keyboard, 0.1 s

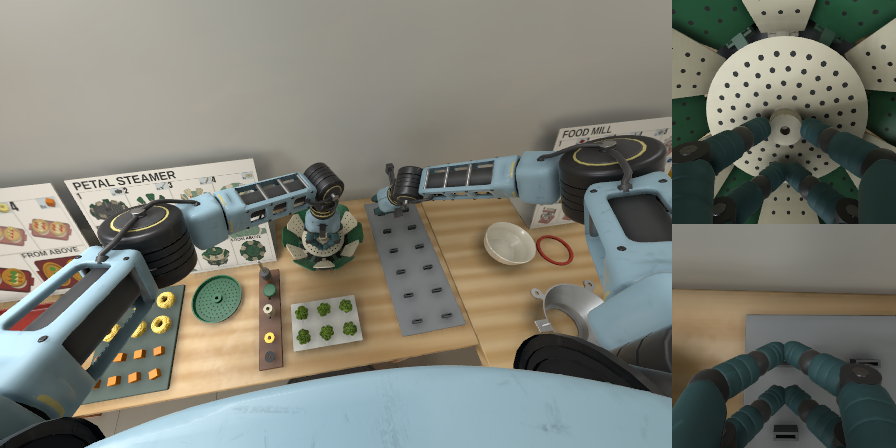R 147 639 474, -8 91 42, 98 0 19, 0, tips 18 -5 131, 19 6 132, -19 6 131, -19 -5 131. L -37 624 347, -4 100 -3, 100 5 2, 18, tips 19 18 130, 19 -16 131, -19 -5 131, -19 7 131. Base. Head -9 57. Camera 706, 0 84 54, 100 0 0

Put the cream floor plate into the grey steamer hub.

L> f2 x15
